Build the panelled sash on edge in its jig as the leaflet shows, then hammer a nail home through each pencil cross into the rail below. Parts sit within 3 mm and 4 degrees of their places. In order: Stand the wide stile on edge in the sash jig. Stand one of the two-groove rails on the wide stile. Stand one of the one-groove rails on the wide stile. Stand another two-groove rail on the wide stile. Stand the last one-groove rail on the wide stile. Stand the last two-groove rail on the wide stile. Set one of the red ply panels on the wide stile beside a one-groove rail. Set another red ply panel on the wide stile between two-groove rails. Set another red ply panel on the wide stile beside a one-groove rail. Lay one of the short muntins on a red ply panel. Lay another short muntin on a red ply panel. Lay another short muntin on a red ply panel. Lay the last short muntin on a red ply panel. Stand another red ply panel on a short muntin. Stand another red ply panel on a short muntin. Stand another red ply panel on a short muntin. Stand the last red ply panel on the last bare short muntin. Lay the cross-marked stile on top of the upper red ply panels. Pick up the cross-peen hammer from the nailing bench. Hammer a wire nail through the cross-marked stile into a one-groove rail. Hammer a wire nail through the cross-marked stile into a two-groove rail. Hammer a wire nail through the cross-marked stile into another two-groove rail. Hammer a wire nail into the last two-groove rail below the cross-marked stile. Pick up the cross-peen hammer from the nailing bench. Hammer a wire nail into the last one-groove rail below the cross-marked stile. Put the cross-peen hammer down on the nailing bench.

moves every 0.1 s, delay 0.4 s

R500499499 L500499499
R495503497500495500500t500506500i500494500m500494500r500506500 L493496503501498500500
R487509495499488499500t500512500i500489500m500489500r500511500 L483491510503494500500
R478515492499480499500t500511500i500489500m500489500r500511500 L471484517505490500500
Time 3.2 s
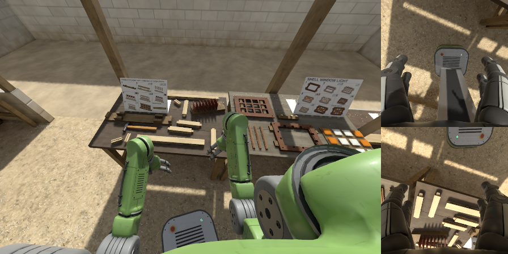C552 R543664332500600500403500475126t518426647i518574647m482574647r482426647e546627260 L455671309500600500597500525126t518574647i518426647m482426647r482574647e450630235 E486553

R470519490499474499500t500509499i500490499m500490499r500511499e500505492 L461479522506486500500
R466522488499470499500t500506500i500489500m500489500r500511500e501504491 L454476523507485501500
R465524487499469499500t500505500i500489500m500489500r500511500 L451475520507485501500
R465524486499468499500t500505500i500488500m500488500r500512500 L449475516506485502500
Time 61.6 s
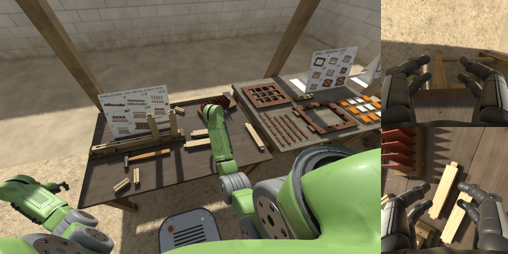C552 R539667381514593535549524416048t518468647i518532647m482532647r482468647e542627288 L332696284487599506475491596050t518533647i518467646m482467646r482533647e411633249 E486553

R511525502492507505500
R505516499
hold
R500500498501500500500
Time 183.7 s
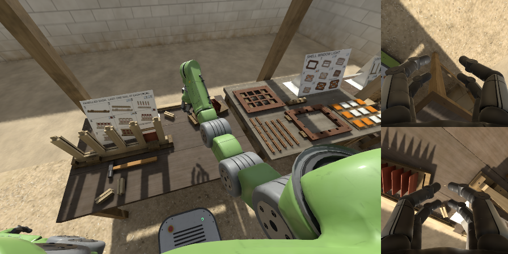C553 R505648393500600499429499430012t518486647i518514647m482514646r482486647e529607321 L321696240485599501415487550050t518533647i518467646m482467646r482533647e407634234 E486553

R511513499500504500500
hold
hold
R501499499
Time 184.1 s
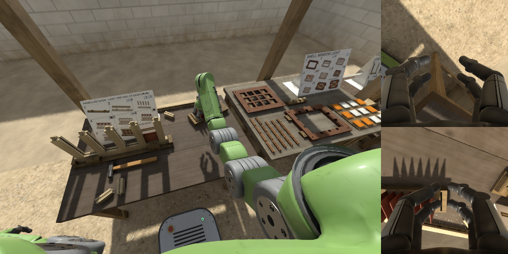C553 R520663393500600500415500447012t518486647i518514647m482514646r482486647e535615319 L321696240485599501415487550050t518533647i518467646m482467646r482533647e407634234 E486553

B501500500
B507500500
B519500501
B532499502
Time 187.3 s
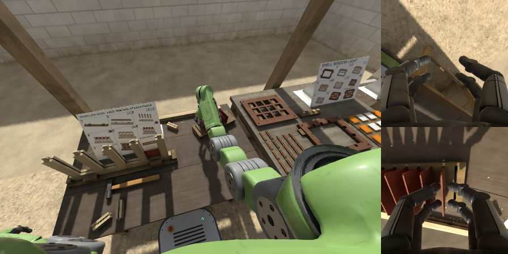C552 R521676392504600502414505450012t518486647i518514647m482514646r482486647e535620315 L321696240485599501415487550050t518533647i518467646m482467646r482533647e407634234 E486553

hold
Rt500506500i500495500m500495500r500505500
hold
Rt500506500i500495500m500495500r500505500
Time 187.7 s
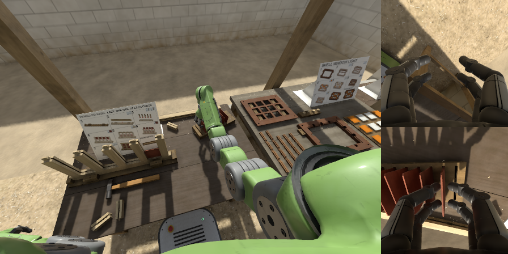C552 R521676392504600502414504450012t518486647i518514647m482514646r482486647e535621315 L321696240485599501415487550050t518533647i518467646m482467646r482533647e407634234 E486553

Rt500501500i500494500m500495500r500506500
Ri500499500m500499500r500506500
Rt500514493i500482491m500483491r500517491
Rt500526485i500467478m500467479r500532478
Rt500533478i500457466m500457467r500542466
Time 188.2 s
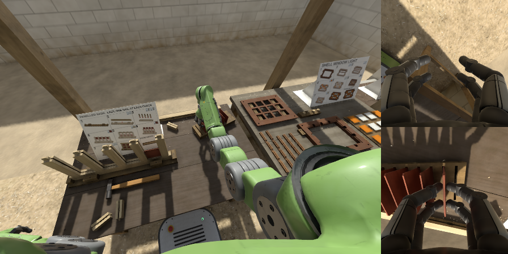C552 R521676392504600502414505450003t518491648i518510647m482510647r482491647e535621315 L321696240485599501415487550050t518533647i518467646m482467646r482533647e407634234 E486553

Rt500531479m500458468
Rm500459468r500540468
hold
R500498500
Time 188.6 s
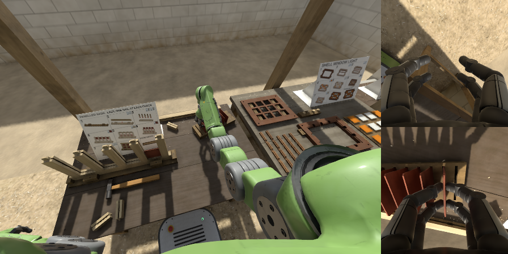C553 R521676392504600502414505450000t518493646i518508646m482508646r482493646e535621315 L321696240485599501415487550050t518533647i518467646m482467646r482533647e407634234 E486553

hold
hold
R500498499
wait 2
R500489499
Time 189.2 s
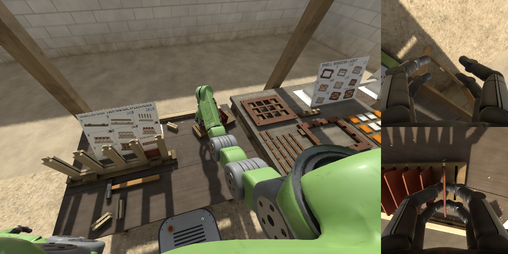C553 R521676392504600502414504450000t518494646i518508646m482508646r482494646e534620315 L321696240485599501415487550050t518533647i518467646m482467646r482533647e407634234 E486553

R500480499
R500476498
R500481498
R501489499
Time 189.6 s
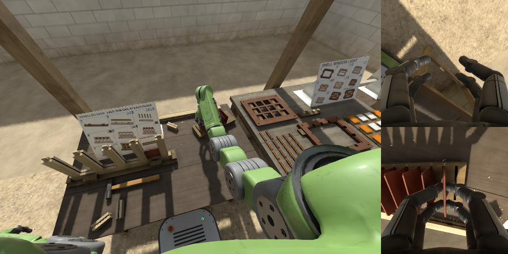C553 R521675392504600502414504449000t518494646i518508646m482508646r482494646e534620315 L321696240485599501415487550050t518533647i518467646m482467646r482533647e407634234 E486553

hold
R502499499
R501499499
R499497499
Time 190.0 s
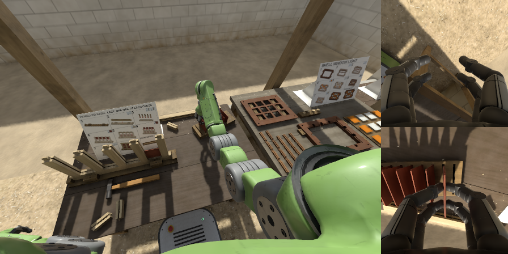C552 R521667392504600503414505450000t518494646i518508646m482508646r482494646e534618316 L321696240485599501415487550050t518533647i518467646m482467646r482533647e407634234 E486553

R491488499500497500500
R481477499500494500500
R467468498499490500500
R457464497499487500500
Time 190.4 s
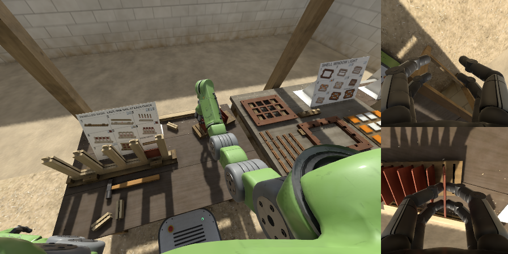C553 R520667392504600502414504450000t518494646i518508646m482508646r482494646e534618316 L321696240485599501415487550050t518533647i518467646m482467646r482533647e407634234 E486553

R450462495499484500500
R449462492499484500500
R450462489499484500500
R451462487499484501500
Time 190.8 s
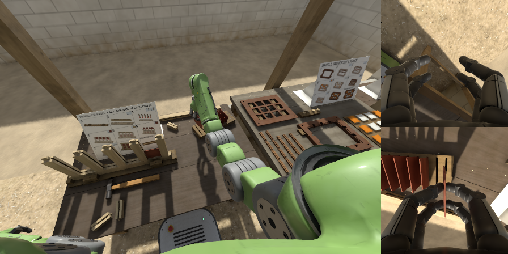C552 R508656391504600502421504439000t518494646i518508646m482508646r482494646e528612318 L321696240485599501415487550050t518533647i518467646m482467646r482533647e407634234 E486553

R451463484499484501500
R451464481499484501500e473464495 Le499501500
R451466478499484501500e474462492 Le499502500
R451466475499484501500e475461490 Le499502500
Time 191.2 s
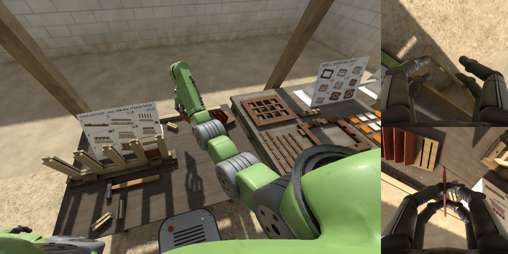C553 R487640388504600502437504422000t518494646i518508646m482508646r482494646e517600320 L321696240485599501415487550050t518533647i518467646m482467646r482533647e408634234 E486553

R453468472499484500500e475466489 Le499501501
R454469469500483500500e475470487 Le498500500
R455472466500483501500
R456473463499483501500
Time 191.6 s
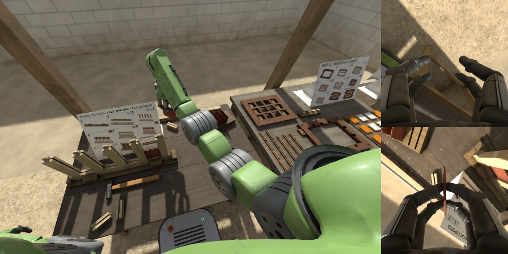C552 R466626379503600501457502410000t518494646i518508646m482508646r482494646e506586317 L321696240485599501415487550050t518533647i518467646m482467646r482533647e408635234 E486553

R458474460499483501500t500529481
R459475457499483501500
R461477454499483501500
R464478453499483501500
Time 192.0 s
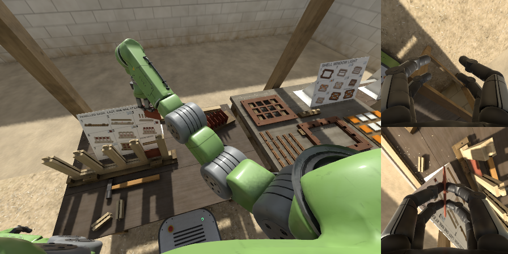C552 R447615366502600501479502402000t518494646i518508646m482508646r482494646e496574311 L321696240485599501415487551050t518533647i518467646m482467646r482533647e408635234 E486553

R468480452499483501500
R472482453499484501500
R479486460499487501500
R486490471499490501500
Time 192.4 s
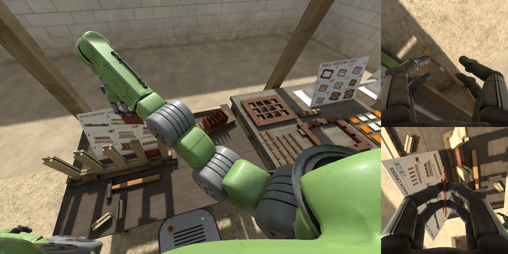C552 R430605348501600501504501400000t518494646i518508646m482508646r482494646e488566302 L321696240485599501415487550050t518533647i518467646m482467646r482533647e408635234 E486553

R494495484
hold
hold
R502499500
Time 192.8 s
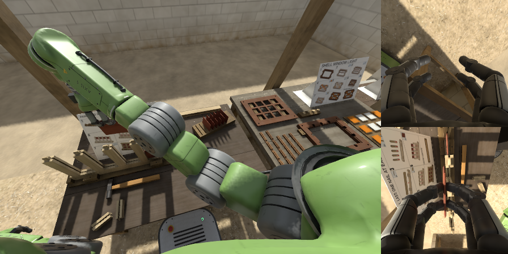C552 R420600332501600500523500403000t518494646i518508646m482508646r482494646e483561295 L322696241485599501415487550050t518533647i518467646m482467646r482533647e408635235 E486553

hold
hold
hold
hold
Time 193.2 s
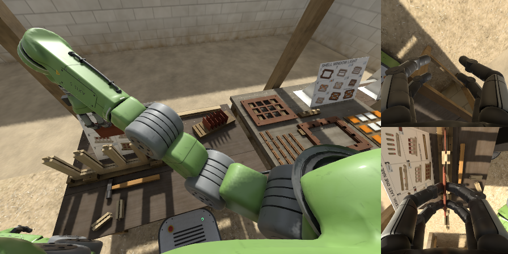C552 R419599331500600500524499403000t518494646i518508646m482508646r482494646e483561294 L322696241485599501415487550050t518533647i518467646m482467646r482533647e408635234 E486553

R503499499
R503500499
R503500499
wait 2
B498501499
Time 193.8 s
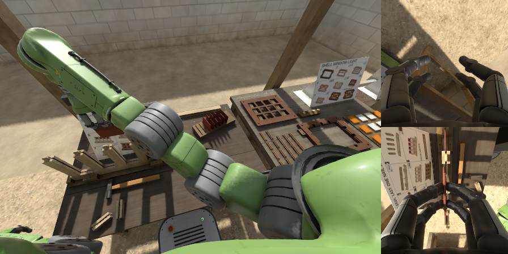C552 R419599331500600500524500403000t518494646i518508646m482508646r482494646e483561294 L322696241485599501415487550050t518533647i518467646m482467646r482533647e408635235 E486553

B494502498
B492502498
hold
hold
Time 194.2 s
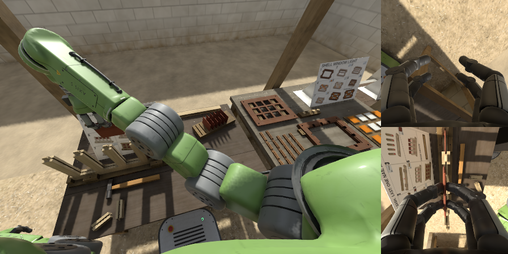C552 R420600331500600500524499403000t518494646i518508646m482508646r482494646e483561293 L321696240485599501415487550050t518533647i518467646m482467646r482533647e408635234 E486553

hold
hold
hold
hold
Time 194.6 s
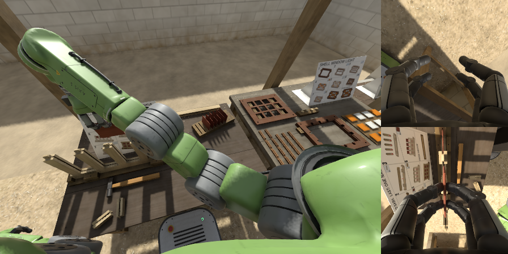C552 R419599331500600500524500403000t518494646i518508646m482508646r482494646e483561295 L322696241485599501415486550050t518533647i518467646m482467646r482533647e408635236 E486553

hold
hold
hold
hold
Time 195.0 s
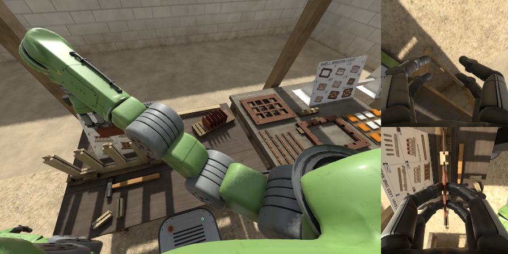C553 R420600331500600499524499403000t518494646i518508646m482508646r482494646e483561293 L322696240485599501415487551050t518533647i518467646m482467646r482533647e408635234 E486553

R502501500
R502510499
R502520498
R502523498
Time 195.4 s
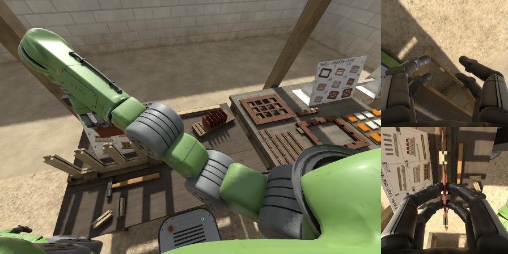C552 R420599331500600500524500403000t518494646i518508646m482508646r482494646e483561294 L322696241485599501415487550050t518533647i518467646m482467646r482533647e408635235 E486553

R502520499
R502511499
R502504499
hold
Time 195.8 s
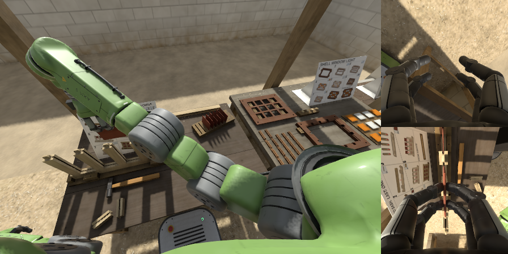C552 R420606331500600500524500403000t518494646i518508646m482508646r482494646e483567294 L322696241485599501415487550050t518533647i518467646m482467646r482533647e408635235 E486553

hold
R502507500500499500500
R503514501499499500500i500458466r500540468
R503517501499499500500
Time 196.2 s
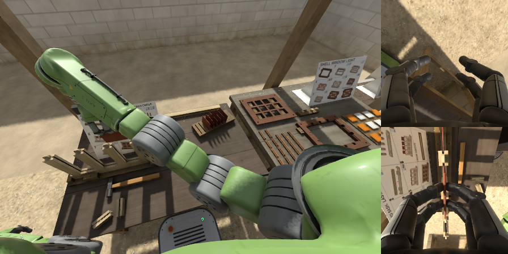C552 R420609331500600500524500403000t518494646i518508646m482508646r482494646e484570293 L322696241485599501415487550050t518533647i518467646m482467646r482533647e408635234 E486553

R502513500
R502512499
R502510499
R502507499
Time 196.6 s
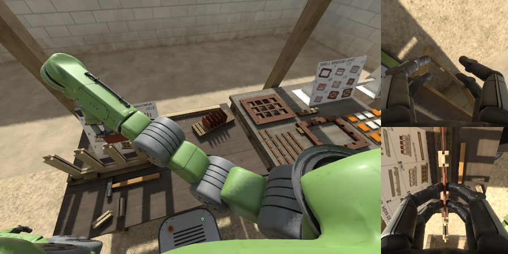C552 R420614331500600499525499403000t518494646i518508646m482508646r482494646e484573294 L322696241485599501415487550050t518533647i518467646m482467646r482533647e408635235 E486553

R501502499
hold
hold
hold
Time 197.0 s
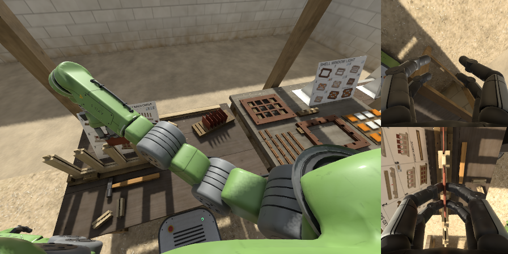C552 R420619331500600499526499403000t518494646i518508646m482508646r482494646e484577294 L321696241485599501415487550050t518533647i518467646m482467646r482533647e408635235 E486553

hold
R502512499
R502527499
R502538499
R502539500
R502541499
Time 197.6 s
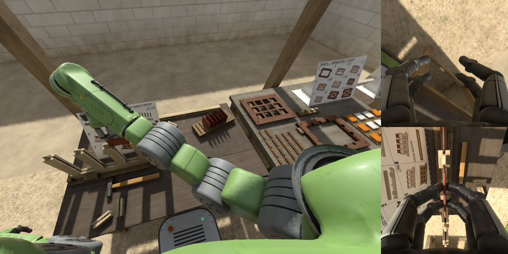C552 R420619331500600499526499403000t518494646i518508646m482508646r482494646e484578294 L321696241485599501415487550050t518533647i518467646m482467646r482533647e408635235 E486553

R502541499
R502541499
R502540499
R501533499
